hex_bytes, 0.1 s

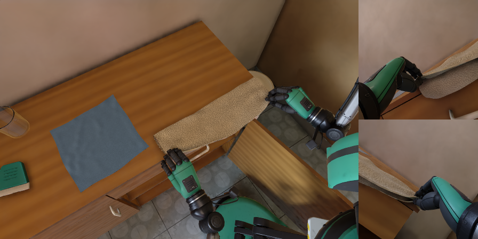R 315 693 412, -54 67 51, -47 -74 47, 0, tips 15 38 125, 20 52 126, 2 53 126, -12 47 121, -28 49 109. L -19 695 211, -43 54 72, 28 84 -47, 1, tips 16 -41 123, 21 -58 125, 4 -57 125, -12 -52 122, -27 -53 110. Camera 1518, -1 90 44, 100 1 0

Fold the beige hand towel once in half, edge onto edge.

80186E7CC8217F6803FFE8008008008008008008008008008008008008008008007FF7917E07BC7FD802FFF800800800800800800800800800800800800800800800
